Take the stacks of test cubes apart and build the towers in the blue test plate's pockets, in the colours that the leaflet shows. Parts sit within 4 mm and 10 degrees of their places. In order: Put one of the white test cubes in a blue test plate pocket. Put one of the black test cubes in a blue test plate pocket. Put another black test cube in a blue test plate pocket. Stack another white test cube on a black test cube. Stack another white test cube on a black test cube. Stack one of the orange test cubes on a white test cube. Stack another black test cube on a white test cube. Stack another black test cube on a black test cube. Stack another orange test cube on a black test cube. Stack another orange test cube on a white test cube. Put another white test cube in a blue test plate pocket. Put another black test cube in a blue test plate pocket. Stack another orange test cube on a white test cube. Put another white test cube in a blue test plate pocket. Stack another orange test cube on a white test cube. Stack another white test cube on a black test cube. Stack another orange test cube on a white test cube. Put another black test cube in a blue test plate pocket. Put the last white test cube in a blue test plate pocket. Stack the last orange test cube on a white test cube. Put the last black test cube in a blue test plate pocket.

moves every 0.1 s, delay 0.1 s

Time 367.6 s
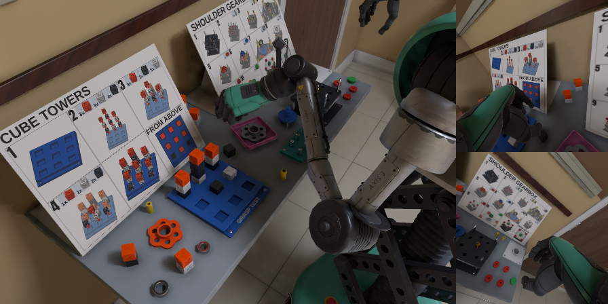C546 R604625496493599507426490567040t515519624i521574625m504574625r488575622l473577609e712580482 L503652434479593530598518512022t515479624i515427626m507456574r490460566l478461559e551644344

L480509536502520503500
L473512534502520503500
L467514531502518503500e479489505
L466514527502515502500e480489506
L474511518502509501500
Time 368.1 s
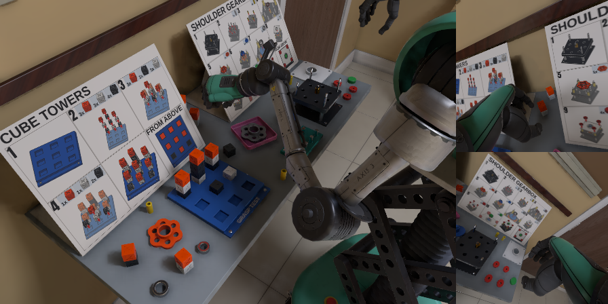C546 R604625496493599507426490567040t515519624i521574625m504574625r488575622l473577609e712580482 L492658452486592538595523480022t515479624i515427626m507456574r490460566l478461559e541640348

L484507510502504500500
L492503504
L496501502
hold
L500500500
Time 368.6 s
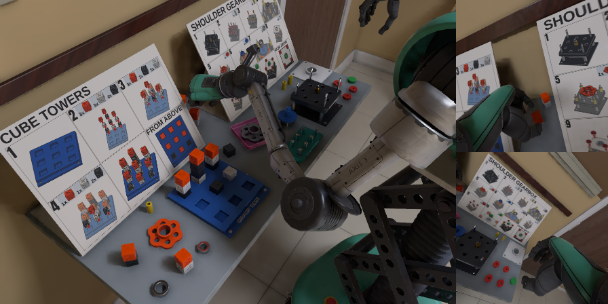C546 R604625496493599507426490567040t515519624i521574625m504574625r488575622l473577609e712580482 L485661456488591540594523474022t515479624i515427626m507456574r490460566l478461559e540639350

hold
hold
L495498511500499501500t500502500i500498500
L489498522500497501500
L479501530500496500500
L472506532500495500500
